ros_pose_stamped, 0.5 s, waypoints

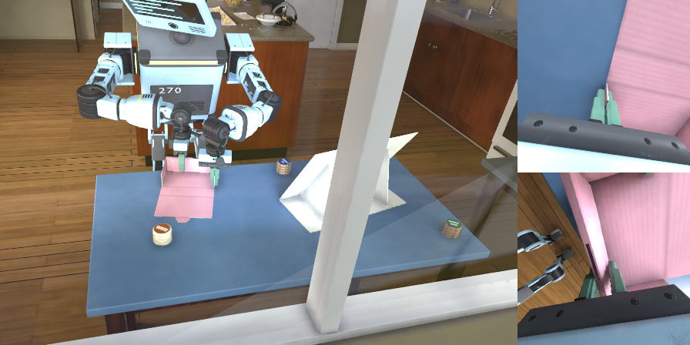R 493 -39 21, 2 0 -100, 98 -21 2, 19. L 604 63 15, 0 0 -100, -21 -98 0, 1. Base. Camera 1890 -167 882, -81 25 -53, 24 97 8
right_pose: {position: {x: 0.4933, y: -0.0390, z: 0.0213}, orientation: {x: 0.778, y: 0.628, z: 0.007, w: 0.006}}
right_gripper: {position: 0.0187}
left_pose: {position: {x: 0.6040, y: 0.0632, z: 0.0151}, orientation: {x: 0.994, y: -0.105, z: 0.001, w: 0.001}}
left_gripper: {position: 0.0012}
base: {forward: 0.0000, left: 0.0000, turn_left: 0.000}

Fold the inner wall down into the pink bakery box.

right_pose: {position: {x: 0.4894, y: -0.0375, z: 0.0213}, orientation: {x: 0.780, y: 0.625, z: 0.014, w: 0.017}}
right_gripper: {position: 0.0106}
left_pose: {position: {x: 0.6035, y: 0.0631, z: 0.0150}, orientation: {x: 0.994, y: -0.106, z: 0.001, w: 0.001}}
left_gripper: {position: 0.0025}
base: {forward: 0.0001, left: 0.0000, turn_left: 0.000}
